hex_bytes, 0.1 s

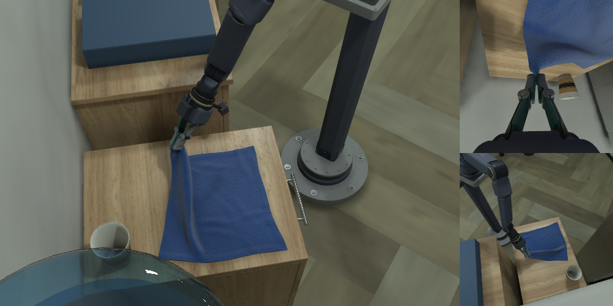R -143 1044 738, -47 79 -38, 58 -5 -82, 3. Camera 1754, 0 83 56, 100 1 0

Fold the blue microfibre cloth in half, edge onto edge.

8C886D74779779E77AFFF
